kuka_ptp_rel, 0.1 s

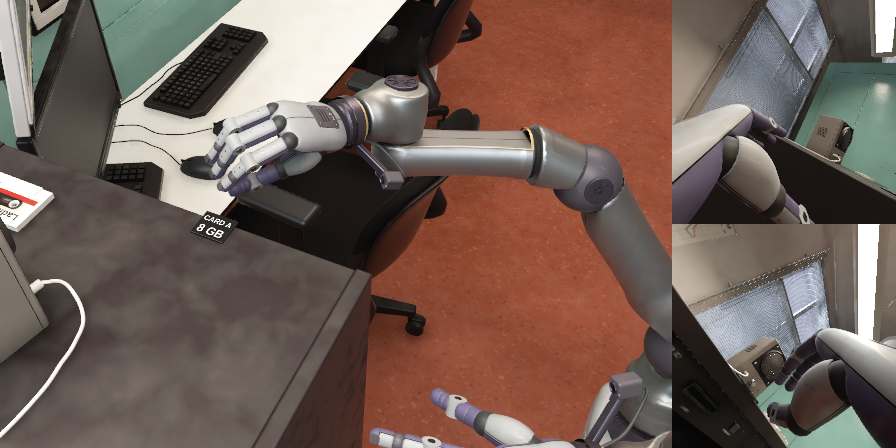R joints -14 32 58 -97 -32 62, 690 -48 1393, 77 48 -42, 14 51 85, 24, tips 17 31 136, 24 71 137, 5 72 138, -14 73 134. L joints -42 -13 114 67 -52 -28, 447 190 1338, 91 -38 -18, -42 -76 -49, 106, tips 17 12 136, 28 -115 137, 5 -116 138, -18 -116 134. Camera 465 514 1953, 12 -67 -73, -98 -18 0

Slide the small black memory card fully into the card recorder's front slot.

R: PTP_REL {A1 -0.78, A2 0.01, A3 1.48, A4 2.54, A5 0.84, A6 -2.89}
R: GRIP(25.4)
